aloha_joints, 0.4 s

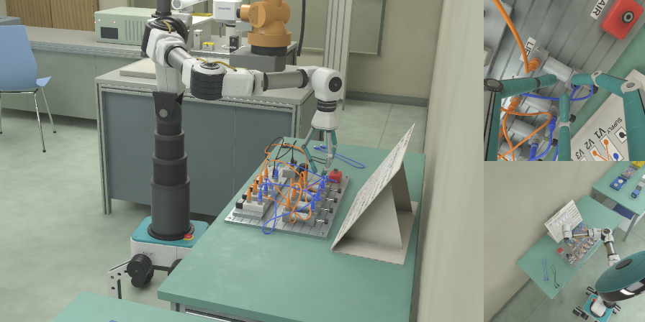R joints 78 54 -79 93 81 -89 45, 621 -358 89, 0 0 -100, 99 -12 0, 23, tips 0 -18 199, 15 9 199, -15 9 199. Torso joints 342. Base. Camera 683 -2142 787, -17 92 -36, 98 19 3
[1.356, 0.942, -1.381, 1.622, 1.412, -1.561, 0.790, 0.13, 0.000, -0.018, 0.199, 0.015, 0.009, 0.199, -0.015, 0.009, 0.199, 0.342, 0.000, 0.000, 0.000]

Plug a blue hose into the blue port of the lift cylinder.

[1.350, 0.902, -1.383, 1.547, 1.401, -1.549, 0.755, 0.13, 0.000, -0.018, 0.199, 0.015, 0.009, 0.199, -0.015, 0.009, 0.199, 0.342, 0.000, 0.000, 0.000]
